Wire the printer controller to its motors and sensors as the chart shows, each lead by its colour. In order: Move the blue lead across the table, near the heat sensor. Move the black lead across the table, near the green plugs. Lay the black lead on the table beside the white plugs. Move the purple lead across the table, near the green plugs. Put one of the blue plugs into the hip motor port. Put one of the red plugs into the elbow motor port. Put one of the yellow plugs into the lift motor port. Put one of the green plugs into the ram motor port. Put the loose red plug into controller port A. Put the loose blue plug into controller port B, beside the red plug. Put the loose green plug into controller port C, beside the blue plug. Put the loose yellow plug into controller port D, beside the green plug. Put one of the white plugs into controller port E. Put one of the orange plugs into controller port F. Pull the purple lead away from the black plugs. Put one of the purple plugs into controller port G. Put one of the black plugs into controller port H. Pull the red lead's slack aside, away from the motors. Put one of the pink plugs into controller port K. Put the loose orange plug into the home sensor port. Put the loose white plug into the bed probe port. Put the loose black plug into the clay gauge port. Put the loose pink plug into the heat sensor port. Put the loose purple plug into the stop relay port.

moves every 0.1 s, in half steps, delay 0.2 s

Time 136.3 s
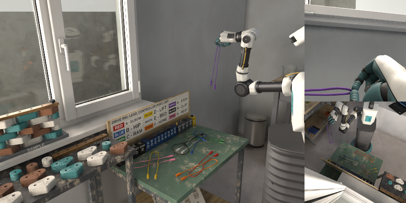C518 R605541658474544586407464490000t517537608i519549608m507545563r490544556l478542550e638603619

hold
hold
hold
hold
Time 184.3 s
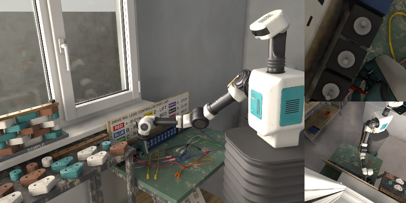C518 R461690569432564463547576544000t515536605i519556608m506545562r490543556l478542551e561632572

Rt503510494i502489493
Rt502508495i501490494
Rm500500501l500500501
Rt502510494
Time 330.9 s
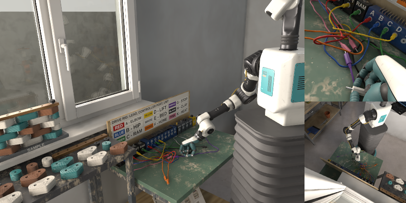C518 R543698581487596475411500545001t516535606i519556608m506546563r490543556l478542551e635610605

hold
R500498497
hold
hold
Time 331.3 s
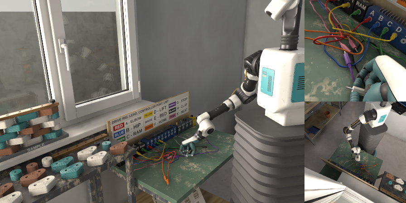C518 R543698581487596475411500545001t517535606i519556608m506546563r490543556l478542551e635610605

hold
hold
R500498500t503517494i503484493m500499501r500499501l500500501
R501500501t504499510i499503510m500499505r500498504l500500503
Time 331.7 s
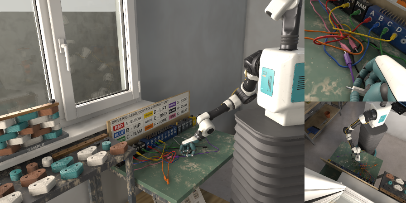C518 R543698581487596475411500545001t517535606i519556608m506546563r490543556l478542551e635610605

Rt499475517i497525516m500498509r500498507l500499505
Rt499471514i496538514m500499506r500499504l501498504
Rt497465509i497544509r500497504l500499503
Rt498461503i498544502m500500502r500499503
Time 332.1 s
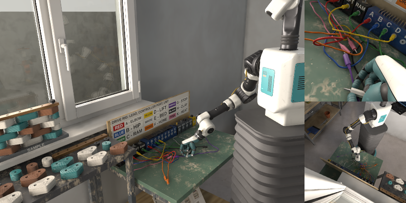C518 R543696581486596475411499545006t518530618i518559618m506543569r490541561l478541555e635608607

Rt495464499i499543497m500500504r500499503l500500502
Rt493470496i499536494
Rt494489497i499532493
Rt499509502i498526492r500501501l501500501
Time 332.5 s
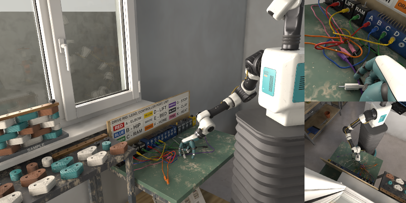C518 R543695581485596475411498545058t517491623i517585627m506543573r490540565l478540558e635608607

Rt499525506i499482504m500500499r500501499l501499500
Rt499545505i501454505m500500497r500500497l501500498
Rt501561501i503437500r500500497
Rt500557498i503442496m500500497r500500497l501500498
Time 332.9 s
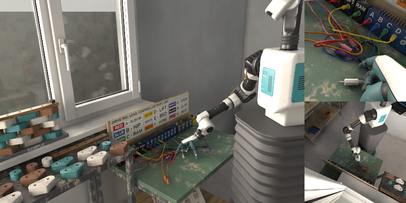C518 R543696581488596474410501545078t517484622i516610622m506543573r490540565l479540558e634608607

Rt500545493i503458491m500500497r500500497l500500498
Rt497530493i500493497m500500497l500500498
R493526507t496519496i499512504m500500497r500500497l500500498
R492524506t494509497i498519502m500500497r500500497l500501498
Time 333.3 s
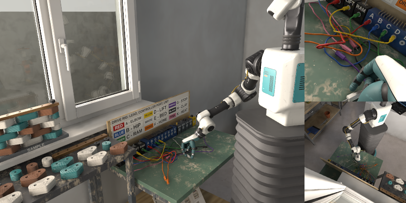C518 R544695580489596473410503544015t522516626i519548619m506544569r490540561l479540555e634607608

R496520504t493495500i498522501m500500497l500501498
R499516504t491477500i497536503m500500506r500500505l500499504
R500512503t489474499i498528503m500500506r500500505
R506508503t488473498i498526502m500500506
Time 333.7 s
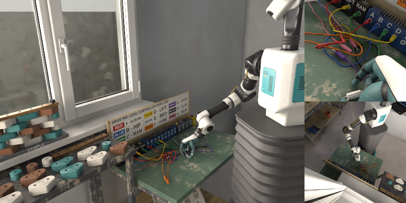C518 R543695581489596473410502544023t523519624i517570622m506544566r490540558l478541553e634608608

R504508504t491482496i498526499m500500503r500500502l500500502
R500504503t496493498i498523497r500500502l500500502
R499498501t502505501i498515497
R501492501t503512503i500492501
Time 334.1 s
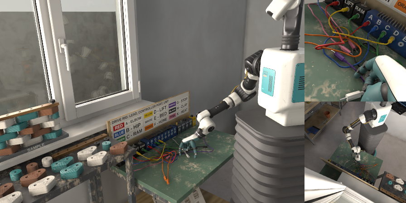C518 R543695582487596475411499545064t512491622i515596625m506543573r490540564l478539558e635607608

R504488501t503521504i501477503m500500497r500501498l501500498
R501486501t502527501i502468501r500500497
R503486503t502523500i502475499m500500497l501501497
R502488504t500490498i499513499m500500503r500500502l500500502
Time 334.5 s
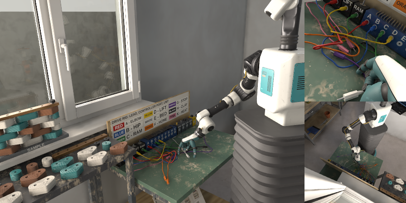C518 R544694582487596475411500545044t515506626i515586626m506543572r490540564l479539558e634605610

R503490506t500481499r500500502l500500502
R502488504t499482499i499519500
R502490504r500500502l500500501
hold
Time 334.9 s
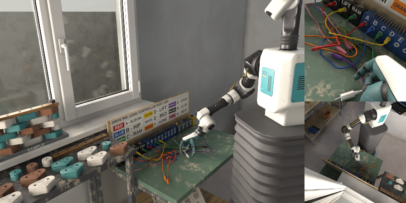C518 R544692584487596475411500545048t515504625i515591626m506543574r490540565l479539559e634602612

R501496501
hold
hold
hold
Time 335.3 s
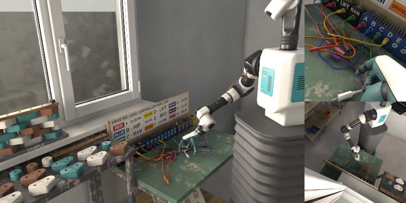C518 R544691584487596475411500545053t515500624i515593626m506543574r490540566l479539559e634601613

R500490497499502499500t501504499i500496498
R500482497491506497500t501509494i500490488
R500476500483516495500t501513485i500488484
R501476501473526494500t500511484i501490485
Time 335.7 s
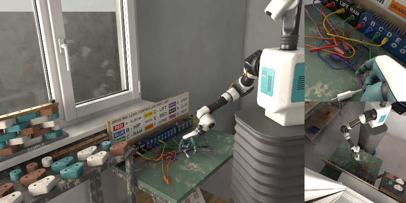C518 R545690584488596474411501547045t516505623i515587622m506543574r490540566l479539559e633599614

R503478503463536492500t501509488i501497492
R503482503456542491500t500504495i501496497
R502484504453546488500t500503499
R499486504453546488500t500503500m500500499r500500499
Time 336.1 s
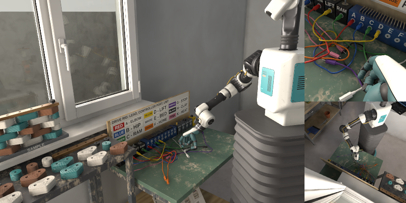C518 R545685584484588455424519563027t517518607i516577607m506543574r490540566l479539559e631593618

R499488504454548490500t500501500i500500501m500501500
R499488504456550491500t500503499i500497499m500500499l500500499
R501488501456550491500t500499500i500499500m500500501l500499500
R503490500456550491500
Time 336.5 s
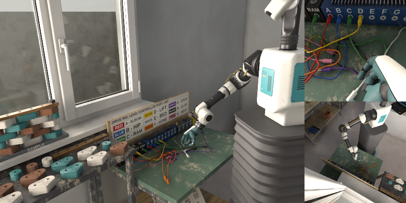C518 R544683585472572437450545574024t516520606i516575608m506544574r491540566l479539559e630590620

R504492498456550491500r500500501l500500501
R504492498456550491500i500501500
R504492498456550491500
R504492498457550490500
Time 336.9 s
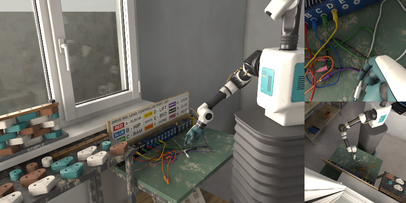C518 R544681585452553431479570568025t516519607i516574607m506543575r491540566l478539560e632590619

R506492497457548490500
R504494496460546492500
R506496497467540494500
R503496497474530495500
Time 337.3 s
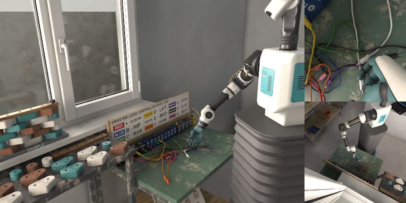C518 R544679586432538437504588548025t516519607i516575607m506543575r491540566l478539560e636591618

R501496496482520496500
R498496496489512497500
R498496496494506500500
hold
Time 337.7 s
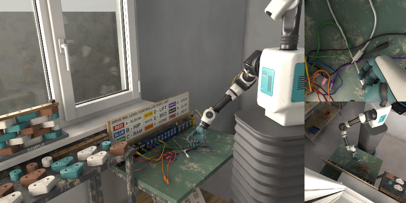C518 R544679586423531444513593533025t516519607i516575607m506543575r491540566l478539560e638592617

hold
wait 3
R497498494
hold
hold
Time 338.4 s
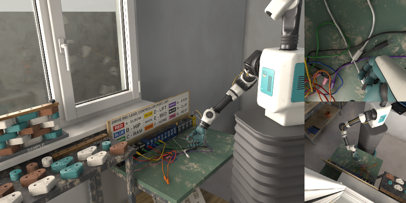C518 R544679586423530444513594532025t516519607i516575607m506543575r491540566l478539560e639593617

R498496496
hold
hold
hold
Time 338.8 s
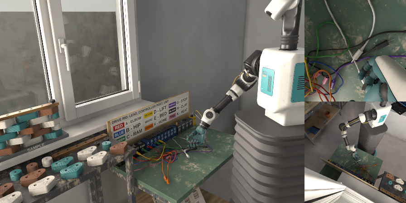C518 R544679586423530444513594532025t516519607i516575607m506543575r491540566l478539560e638593617

R497496497499502499500
R496494496496506499500
R493492496491510497500
R491488497487514499500
R489486497483516498500
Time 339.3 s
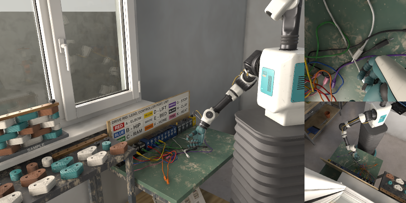C518 R544678586421529446515594529025t516519607i516575607m506543575r491540566l478539560e638593617

R489484497479520496500
R486482498476526496500
R486482500472530495500
R483480503469532495500
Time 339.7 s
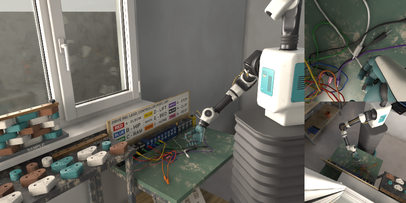C518 R541676586415524454520597513025t516519607i516575607m506543575r491540566l478539560e639593617

R483480506464534494500
R482480508463538492500
R483482509459542491500
R482482513457544490500
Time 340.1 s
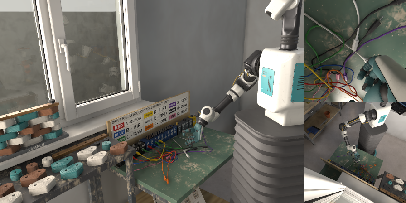C518 R538672589407519470524596485025t516519607i516575607m506543575r491540566l478539560e639593617

R486486517453546488500
R486488520452548487500
R491492521449550487500
R492494523449552487500
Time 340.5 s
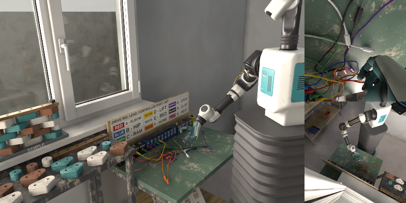C518 R535669593402521494521583449025t516519607i516575607m506543575r491540566l478539560e640593616

R496498524446554484500
R499502524444554483500
R502506524443552482500
R506512522443554482500
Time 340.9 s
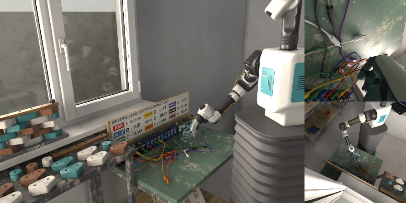C518 R535670600408534519504556417025t516519607i516575607m506543575r491540566l478539560e641593616

R508514521443554482500
R510518518443554482500
R513520518443554479500
R513522515444554477500
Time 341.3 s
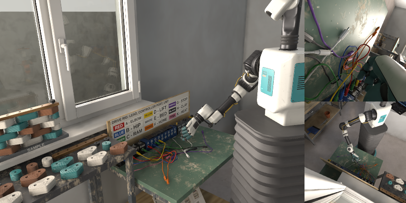C518 R537674605423556532476521405025t516519607i516575607m506543575r491540566l478539560e643594615

R513524512447554477500e501506496
R514526508450552477500
R517528500448550476500
R517528494450548474500
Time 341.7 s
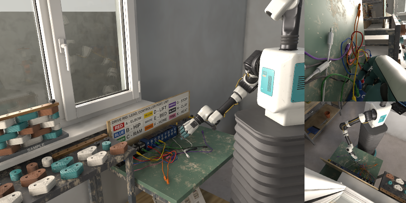C518 R541680608446578530444493418025t516519607i516575607m506543575r491540566l478539560e643596614

R515528487451546473500
R514526480454544473500
R509524470455540471500
R503520462458536468500
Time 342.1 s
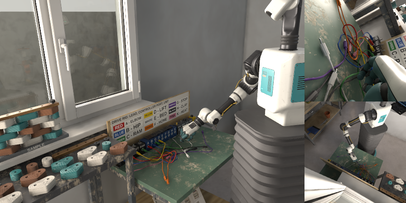C518 R545687605469594514419482445025t516519607i516575607m506543575r491540566l478539560e643598613

R496514455462530470500
R492508454467524471500
R489504454471518475500
R489500456477512478500
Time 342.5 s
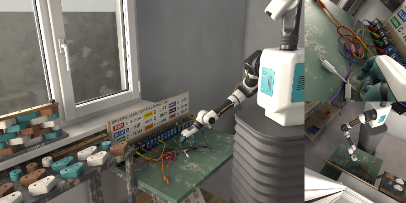C518 R545692597490599493406488469025t516519607i516575607m506543575r491540566l478539560e640603610

R492496462481508482500
R492494465484506485500
R495494470487504488500
R495494476490502490500
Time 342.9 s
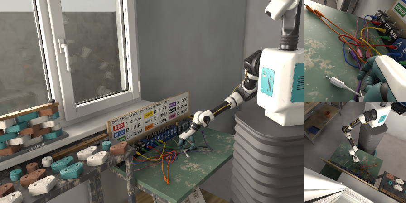C518 R544692589502598479403496476025t516519607i516575607m506543575r491540566l478539560e637607608

R497494483493500493500
hold
R498498496499500499500
hold
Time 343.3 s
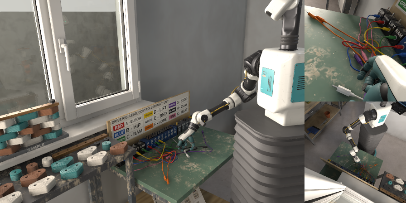C518 R544691585506596473403500477025t516519607i516575607m506543575r491540566l478539560e635608607

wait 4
R500496500
hold
hold
hold
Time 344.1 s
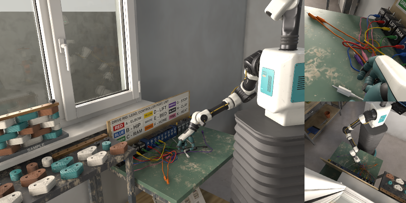C518 R544691585506596473403500477025t516519607i516575607m506543575r491540566l478539560e635608607

R501506493t501504500i501495501
R502516486
R502524483i500495500
R502528483t500502500i500495500
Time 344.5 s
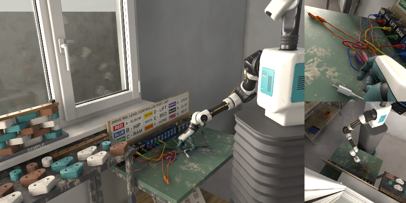C518 R544693584506596473403500477020t517522607i517571608m506543575r491540566l478539560e635610606

R503524489i501495500
R501518493t500503500i501495500
R500510497t500503500i500495500
Rt500504500i500495500
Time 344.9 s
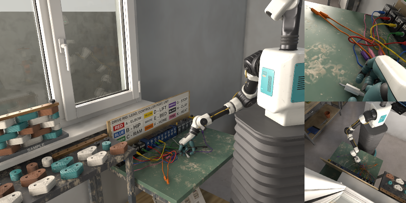C518 R545698582506596473403500477015t517524607i518565608m506543575r491540566l478539560e636614601

R500500497t500504500i500495500
Rt501504500i501495500
Rt501504500i501494500
R499498499t501504500i501494500
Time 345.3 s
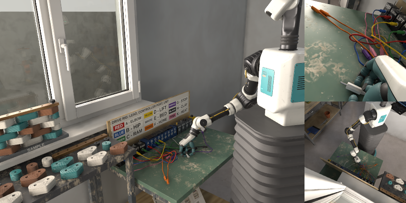C518 R545699582506596473403500477007t517529607i518560608m506543575r491540566l478539560e636615600

Rt500504500i501494500
Rt500503498i501496497m500500499r500500499l500500499
Rt501512493i502488491m500500497r500500497l501500498
Rt502521487i504481485l501500497
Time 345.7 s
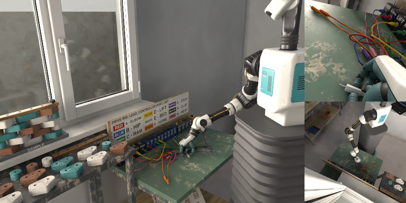C518 R544699582506596473403500477003t518532607i519555609m506543575r491540566l478539560e635615600

R499496499t503522486i504480484m500500497r500500497
Rt503523486i504478484m500500497r500500497l501500497
Rm500500497
Rm500500497r500500497l500500498
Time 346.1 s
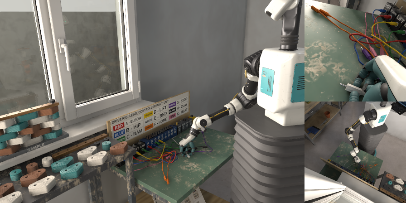C518 R544699582506596473403500477000t518534606i519555607m506544571r491540562l479539557e635615600

R499492499m500500497r499500497l500500498
R499484499500502500500
R499474501498506496500m500500497r500501497l500501498
R496468504497512489500
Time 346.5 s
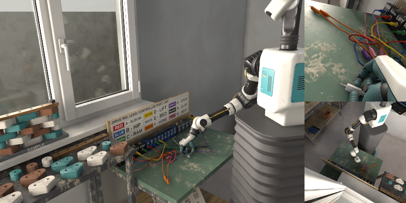C518 R544698582506596473403500478000t518534606i519555608m506544567r490540559l479539554e636614601

R492466509494522483500m500500497l500501498
R489472512491534475500
R488478516489544471500m500501498r499501499l500501499
R485484519488550469500
